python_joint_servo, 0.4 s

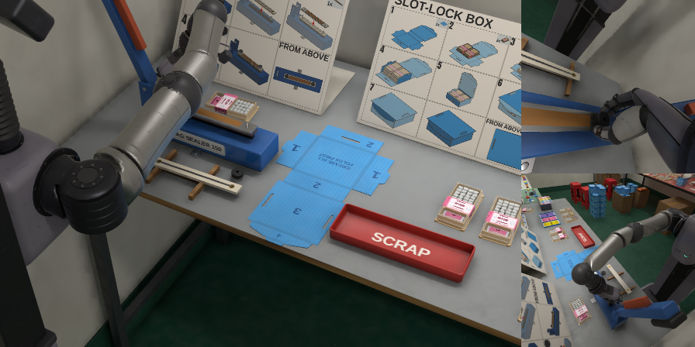R joints 94 2 78 27 -44 -105 -114, 542 9 97, 0 0 -100, -80 60 1, 22, tips 11 22 104, 20 55 105, 5 57 106, -8 36 47. Torso joints 692. Camera -685 -938 1239, 64 38 -67, 49 -87 -3
arm.servo_j([1.637, 0.027, 1.365, 0.479, -0.771, -1.827, -1.987])
arm.gripper.move(0.022)
arm.move_thumb(0.011, 0.022, 0.104)
arm.move_index(0.020, 0.055, 0.105)
arm.move_middle(0.005, 0.057, 0.106)
arm.move_ring(-0.008, 0.036, 0.047)
torso.move(0.692)

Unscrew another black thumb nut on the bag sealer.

arm.servo_j([1.638, 0.021, 1.364, 0.475, -0.771, -1.828, -1.982])
arm.gripper.move(0.035)
arm.move_thumb(0.012, 0.015, 0.104)
arm.move_index(0.019, 0.062, 0.105)
arm.move_middle(0.006, 0.063, 0.106)
arm.move_ring(-0.008, 0.035, 0.051)
